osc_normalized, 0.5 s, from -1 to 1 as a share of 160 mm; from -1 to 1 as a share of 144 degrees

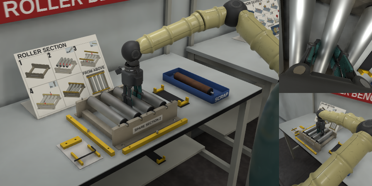R 756 -10 71, 0 0 -100, -21 -98 0, 40. Camera -59 959 783, 55 -69 -47, -78 -62 -1

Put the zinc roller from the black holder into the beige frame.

[-0.001, 0.001, -0.026, 0.000, 0.000, -0.001, 0.02]
